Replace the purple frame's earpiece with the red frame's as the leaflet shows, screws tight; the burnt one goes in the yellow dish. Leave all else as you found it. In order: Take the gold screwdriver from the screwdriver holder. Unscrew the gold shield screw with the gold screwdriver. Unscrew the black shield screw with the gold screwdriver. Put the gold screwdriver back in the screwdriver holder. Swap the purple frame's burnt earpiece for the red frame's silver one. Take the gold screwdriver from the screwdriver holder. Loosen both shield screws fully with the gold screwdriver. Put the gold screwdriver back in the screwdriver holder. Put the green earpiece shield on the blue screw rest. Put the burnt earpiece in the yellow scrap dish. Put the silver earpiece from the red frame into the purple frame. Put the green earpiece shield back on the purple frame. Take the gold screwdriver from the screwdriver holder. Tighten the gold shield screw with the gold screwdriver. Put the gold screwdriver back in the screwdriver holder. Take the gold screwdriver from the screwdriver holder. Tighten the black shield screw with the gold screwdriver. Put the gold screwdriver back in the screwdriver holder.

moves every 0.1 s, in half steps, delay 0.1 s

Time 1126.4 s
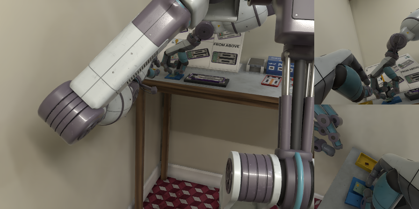C523 R522612614497600500412497547000t524544633i527573636m508554593e647513569 L502598586545536582504591458000t522455654i525429655m509445593e452582425

hold
R501504498
hold
R501504498
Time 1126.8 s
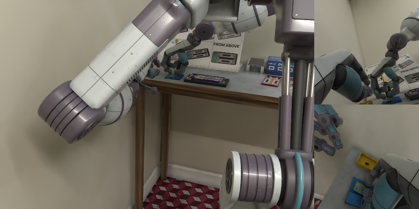C523 R522612614497600500412497547000t524545633i527573636m508554593e647514569 L502598586545536582504591458000t522455654i525429655m509445593e452582425

R500506500t500499501
hold
R500504500t499499502
hold
Rt500498502
Rt500498502
R500502500
R502500501t500496502i500501500
R502500501t500495502
